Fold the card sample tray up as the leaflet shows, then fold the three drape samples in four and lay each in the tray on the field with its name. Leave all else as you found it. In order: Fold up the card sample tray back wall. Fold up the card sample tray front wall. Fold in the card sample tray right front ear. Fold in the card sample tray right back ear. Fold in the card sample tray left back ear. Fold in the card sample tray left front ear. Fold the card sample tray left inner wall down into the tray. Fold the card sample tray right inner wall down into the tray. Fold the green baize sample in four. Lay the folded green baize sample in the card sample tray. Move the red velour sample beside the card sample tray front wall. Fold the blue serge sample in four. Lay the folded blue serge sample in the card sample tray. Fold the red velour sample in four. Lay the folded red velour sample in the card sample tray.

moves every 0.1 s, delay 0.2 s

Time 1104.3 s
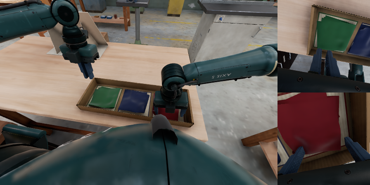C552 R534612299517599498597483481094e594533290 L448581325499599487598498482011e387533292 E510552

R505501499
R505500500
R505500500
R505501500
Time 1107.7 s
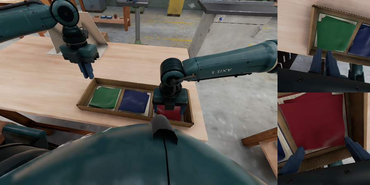C552 R533609300517599497597483482094e594532290 L448581325499599487598498482011e387533292 E510552

R498506501
hold
hold
hold
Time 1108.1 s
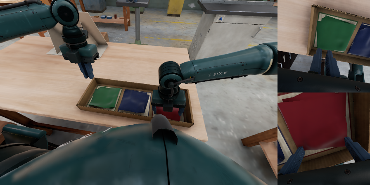C552 R532611300517599497597483482094e593533291 L448581325499599487598498482011e387533292 E510552

hold
R500501499
hold
R501502500
hold
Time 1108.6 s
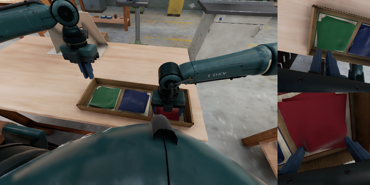C552 R532612300517599497597483482094e593533291 L448581325499599487598498482011e387533292 E510552

R500502500
hold
hold
hold
R501502500
R501501500500500499500
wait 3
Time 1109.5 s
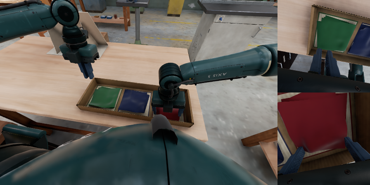C552 R532612300516599497597483482094e593534291 L448581325499599487598498482011e387533292 E510552

R500495500
R499489500
R499485500
R500484501
R500483503
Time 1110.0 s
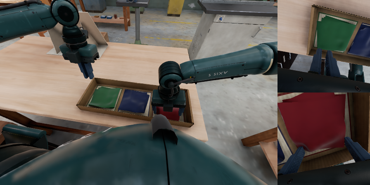C552 R532610300517599497597483482094e593532291 L448581325499599486598498482011e387533292 E510552

R500482505
R501481506
R500482505
R500489503
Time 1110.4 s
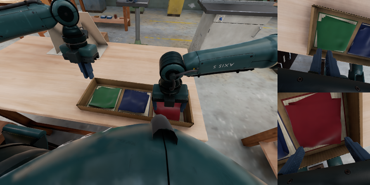C552 R532603301517598497597483482094e593529290 L448581325499599487598498482011e387533292 E510552

hold
hold
R500500500
R499499502500499500494
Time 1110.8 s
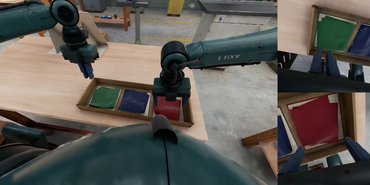C552 R532598302517598497597483482094e594526290 L448581325499599487598498482011e387533292 E510552

R497496513500494501500
R495493524500488502500
R494492531500486503494
R494491532500485503500
R493491533500485502494
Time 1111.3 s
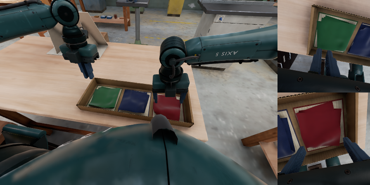C552 R531596307516599498598484490088e593526290 L448581325499599487598498482011e387533292 E510552

R493491533500485502500
R493491532500485503494
R494491528501486503500
R496494518501491502494
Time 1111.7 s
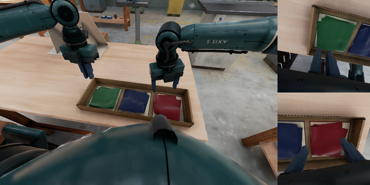C552 R528593321513599500599487511076e589527292 L448581325499599487598498482011e387533292 E510552

hold
R500500500500500500494
hold
R500500500500500500494
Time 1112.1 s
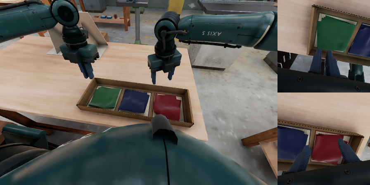C552 R526590329510600502596490525064e586527293 L448581325499599487598498481011e387533292 E510552

hold
R500500500500500500494
hold
R501501500500499500500 L501500500500499500525
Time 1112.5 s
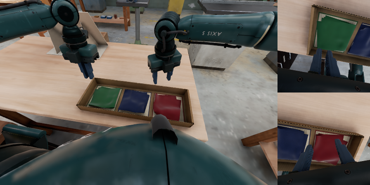C552 R526590329510600502596490525052e586527293 L448581325499599487598498482011e387533292 E510552

R505502501500495499500 L511502497500494500500
R511504502501490499500 L523503493499487500500
R514505503501487499500 L530505490498483500500
R515505503500486500503 L531506490498482499500
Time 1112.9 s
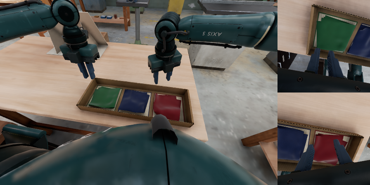C552 R527590329510599502596490527046e587527293 L450582325500599487599498485024e387533293 E510552

R514505502500486500500 L531506490499482499500
R515505502501486499495 L532505491499482500500
R514505503501486499500 L531505491498482500500e516495513
R514504503500486499500 L530505491498482499500
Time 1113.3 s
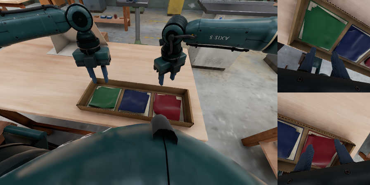C552 R532592330510599505588489545049e592528291 L463584321504599485599498510036e393533298 E510552

R514505503500486499500 L530505492499482499500
R514505503501486499500 L531506491499482500500
R514506503501486500500e511499493 L532507492498482500500
R513505503500486500500e509499494 L531507492498482499500
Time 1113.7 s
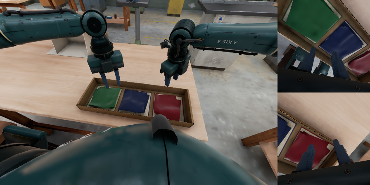C552 R538594331510599508577487562044e597530289 L476586317508598484593498536036e400532304 E510552

R509504502500488500500 L529507493498482498500
R505504501500489500500 L526508493498482497500
R503504500500489500500 L525510493498482496500
R502504500500489500500 L525511493498482496500
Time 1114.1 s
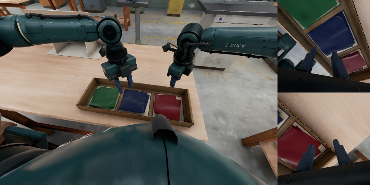C552 R543597333508599510563487576044e601530286 L489589314513598484581498559036e407533309 E510552

R501505500500489500500 L526512493498482496500
R501505500500490500500 L527511494498482496500e513501506
R502505500500490500500 L527510494498482496500e514502506
R502504501500489500500 L526509494498482497500e514503506
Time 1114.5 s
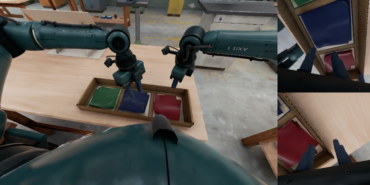C552 R544598333507599512550487585044e602531285 L499593311522597486563497578036e412535312 E510552

R502504501500489500500 L526509493498483496500
R502504500500490500500 L526509494498483496500
R502505500500489500500 L527510494497482496500
R503505500500490500500 L525511495497482496500
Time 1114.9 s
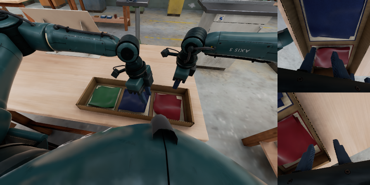C552 R545599333505599512537487592044e604532284 L510596309530595490541497591036e419535314 E510552

R502509500500493500500 L518513496499488498500
R501513500 L509514498
R501516500 L505515500
R501516501e500504501 L503517499
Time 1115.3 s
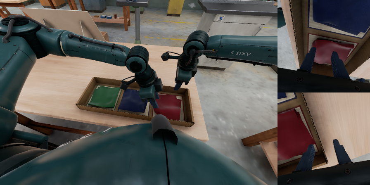C552 R545602333503599513524487596044e605533283 L520601307536593495519498598036e426538317 E510552

R500515501 L503517499
R500515500 L503515499
R500511500 L502511499
hold
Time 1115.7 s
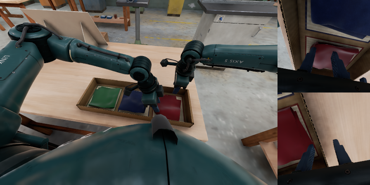C552 R546609333503599513524487596044e605537284 L522609306536593495518498598036e428543317 E510552

hold
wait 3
L500501500
hold
L501502500
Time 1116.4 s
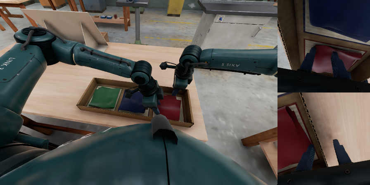C552 R546612333503599513524487596044e604538284 L523611306536593495519498598036e429544317 E510552

hold
hold
L500501500
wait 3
R500502499
R500503499
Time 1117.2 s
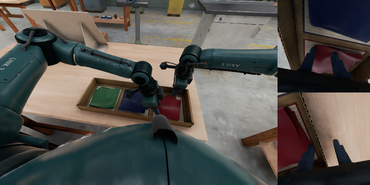C552 R546612333503599513524487596044e604538284 L523612306536593495519498598036e430545318 E510552

R500504499
R500503500501500500500
R500502500
hold
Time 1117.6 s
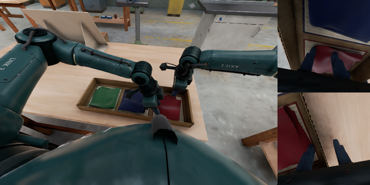C552 R546613333503599513524487596044e605539284 L523612306536593495519498598036e430545318 E510552

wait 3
R501501500
hold
R500501500
R500501500
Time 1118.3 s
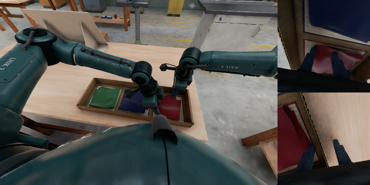C552 R546614333503599514524486596044e605539284 L523612306536593495519498598036e430545318 E510552

R500502500
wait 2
R500502500500501500500 L501502500
R501502498500502500500
R502501497500503500500 L500501500
R503501497500504500500
R503502497500504500500
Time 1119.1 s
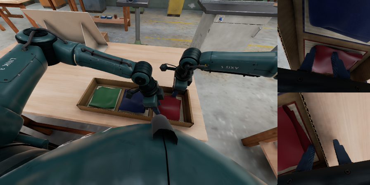C552 R546614333503599514525486596043e605539284 L523612306536593495519498598036e430545318 E510552

R503502497500503500500
R503501496500503499500
R503501496500503499500
R503502497500504500500
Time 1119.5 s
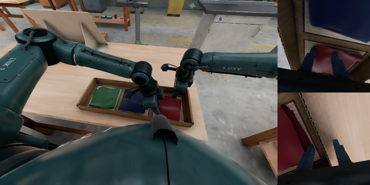C552 R547614331503599514530486594043e606539283 L523612306536593495519498598036e430545318 E510552

R503502497500503500500
R502502497500503500500
hold
hold
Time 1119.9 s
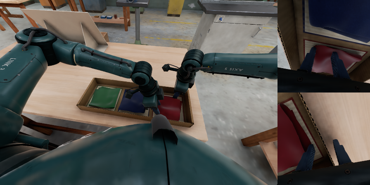C552 R548614330504599514534486593043e607539282 L523612306536593495519498598036e430545318 E510552

hold
R501499500499499499500 L500501500499500500508
R501496501 L500500501
R501494502 L500496501
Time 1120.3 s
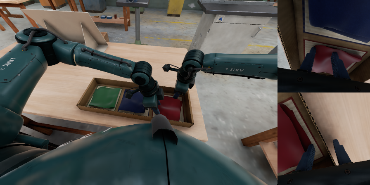C552 R548614330504599513536486592043e607539282 L523612306536593495519498598036e430545318 E510552

R500492502 L499492500
R500485501 L498489500
R499478500 L497488501
R499474500 L493483502
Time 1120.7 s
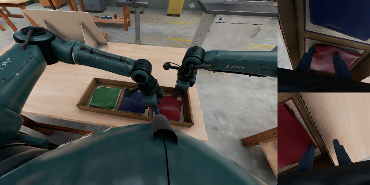C552 R548611330505599513535486593044e607538282 L522610306536593494518499598044e429544317 E510552

R499475499 L489477503
R498481498499500500500 L486473505
R496487497498500500500 L485475505
R495490497497500500500 L481482508500506501500
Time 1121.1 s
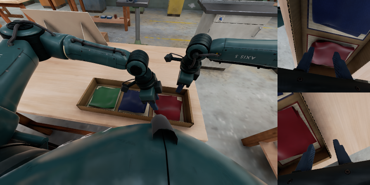C552 R548601330505599513535486593044e607534281 L519602307536593495519499598044e425541317 E510552

R495490497497500501500 L475490509501512503500
R496491496 L471494511502515504500e480493492
R496492496498500501500e499495500 L472495511503515504500
R496492495497500501500 L472495511503515504500
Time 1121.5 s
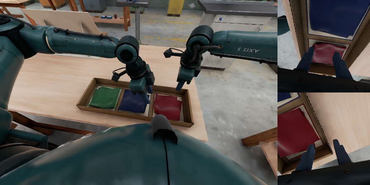C552 R546596329504600509535490593044e607531282 L510595310533594492529498596044e418537314 E510552

R495491496 L472495511503516504500
R493494496498500501500 L472496511503516505500
R490495496 L473494512503515505500
R488497496500500501500 L472495512503515504500
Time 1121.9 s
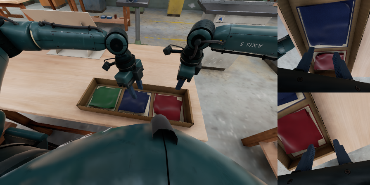C552 R544593327503600506535493593044e606530282 L498593315526596489550496586044e410535311 E510552

R487497496500500502500 L472496511502515504500
R487497496 L472496511502515505500
R488497496499500502500 L473495512503515505500
R488497496 L472495512503515504500
